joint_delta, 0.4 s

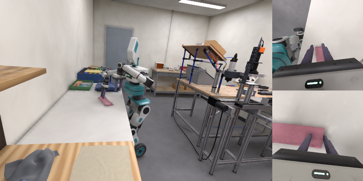R joints 71 39 -82 119 -117 87 80, 426 -111 841, 23 7 -97, 0 -100 -7, 53. L joints 95 62 -68 113 -73 106 152, 392 258 1048, 3 -14 -99, 99 11 1, 36. Torso joints 332. Base. Camera 953 1465 1455, -52 -80 -29, -85 52 9

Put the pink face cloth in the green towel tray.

R499496497494499501498490 L500499500499500500500500 B500500500
